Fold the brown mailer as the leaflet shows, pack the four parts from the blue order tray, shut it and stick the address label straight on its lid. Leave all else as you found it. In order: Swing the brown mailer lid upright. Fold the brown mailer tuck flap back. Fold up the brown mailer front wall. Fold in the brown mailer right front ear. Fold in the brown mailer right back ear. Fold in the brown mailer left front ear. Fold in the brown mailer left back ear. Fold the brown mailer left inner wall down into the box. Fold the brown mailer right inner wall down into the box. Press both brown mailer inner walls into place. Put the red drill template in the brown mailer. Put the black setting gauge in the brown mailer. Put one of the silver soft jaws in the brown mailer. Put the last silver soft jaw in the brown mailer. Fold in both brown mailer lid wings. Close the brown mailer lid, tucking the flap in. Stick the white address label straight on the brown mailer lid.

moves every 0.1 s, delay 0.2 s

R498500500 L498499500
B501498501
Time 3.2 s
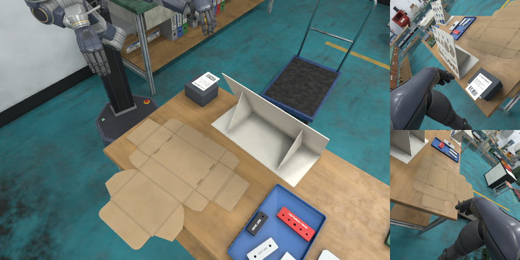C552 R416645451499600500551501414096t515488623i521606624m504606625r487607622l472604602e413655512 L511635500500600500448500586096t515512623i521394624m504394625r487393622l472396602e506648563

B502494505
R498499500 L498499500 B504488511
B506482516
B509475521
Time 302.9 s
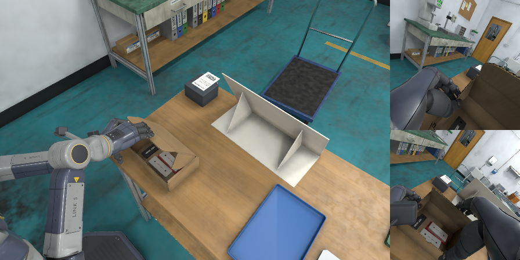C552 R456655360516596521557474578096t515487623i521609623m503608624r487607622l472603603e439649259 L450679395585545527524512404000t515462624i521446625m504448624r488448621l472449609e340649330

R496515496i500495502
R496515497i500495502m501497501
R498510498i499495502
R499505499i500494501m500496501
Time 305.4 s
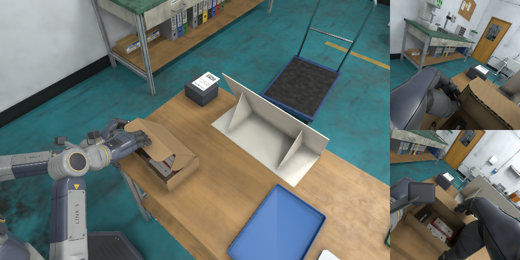C552 R454660358515596521557474578096t515487623i520599626m504607625r487607622l472603603e445647254 L450678395585545527524512404000t514463624i521447625m504448624r488448621l472449609e340649330

Ri500493501
hold
Ri499494501
hold
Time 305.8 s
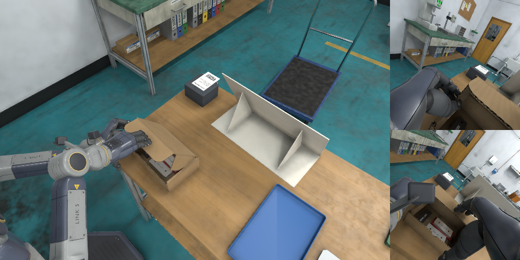C552 R454660358515597521557474578096t515487623i521598626m504607625r487607622l472603603e445647254 L450678395585545527524512404000t514463624i521447625m504448624r488448621l472449609e340649330

hold
Ri500494501
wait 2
Ri500493501
hold
Ri499492502
Ri499491502
Ri499492502
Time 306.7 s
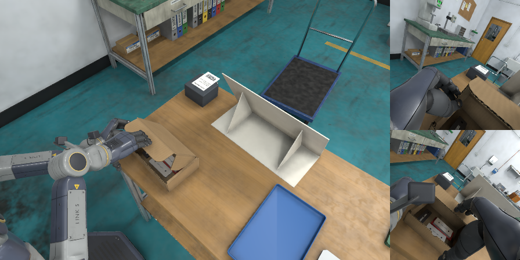C552 R454661358515597521557474578096t515487623i521598626m504607625r487607622l472603603e445647254 L450678395585545527524512404000t514463624i521447625m504448624r488448621l472449609e340649330

Ri500494501
hold
Ri500495501
hold
R498505498499501500500i500495501e495501499 Lt503488495
R497509496i500495501
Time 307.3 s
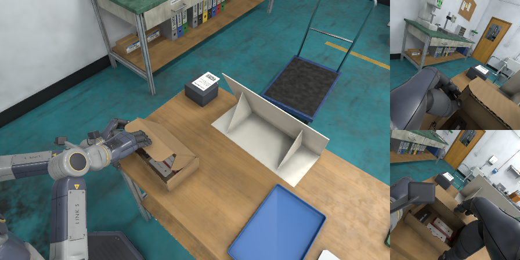C552 R454661358515597521557474578096t515487623i521598626m504607625r487607622l472603603e445647254 L450678395585545527524512404000t515463624i521447625m504448624r488448621l472449609e340649331

R498511495499501500500i500495501e500499494
R499511496499501500500
R500512499e496500497
R501512501m500497501
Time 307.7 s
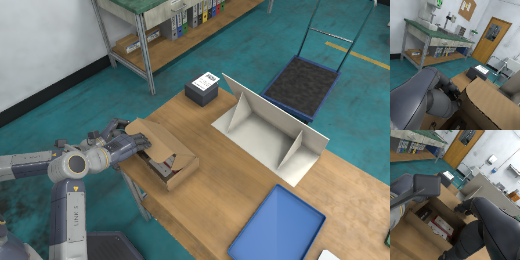C552 R453664357516597521558474577096t515487623i521599626m504608625r487607622l472603603e445646252 L450679395585545527524512404000t515463624i521447625m504448624r488448621l472449609e340649330

R502512502i500498500e493502499
R503512502i500507498m500495501
R504512503i500511498m500494502e490503501
R504511504i500510498
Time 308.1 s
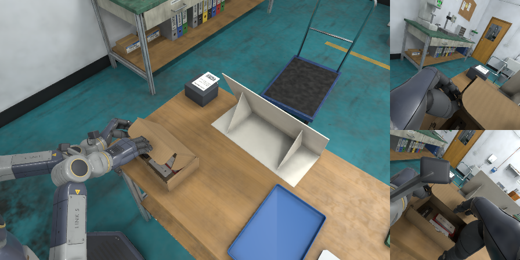C552 R454668358516596521558474577096t515487623i521594627m504610624r487607622l472603603e443646251 L450678395585545527524512404000t515462624i520447625m504448624r488448621l472449609e340649331

R503507503m499495502
hold
Rm499499500
hold
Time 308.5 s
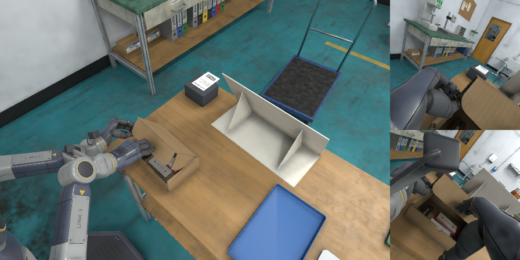C552 R455672359516597520558474577096t515487623i521606624m504604626r487607622l472603603e441647251 L450678395585545527524512404000t516462624i521447625m504448624r488448621l472449609e340649331

R500501501m500502499
Rm501503499
Lt501489497
hold
Rm500502500r500499500
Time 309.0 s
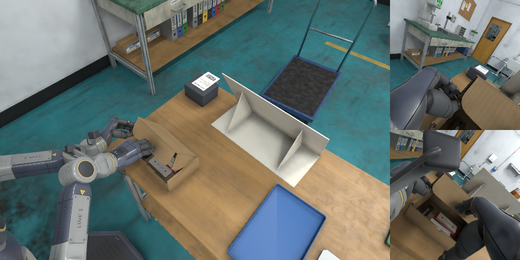C552 R455672359516597520559474577096t515487623i521606624m504605625r487607622l472603603e441647251 L450678395585545527524512404000t516462624i521447625m504448624r488448621l472449609e340649331

hold
hold
Rm500502500
hold
hold
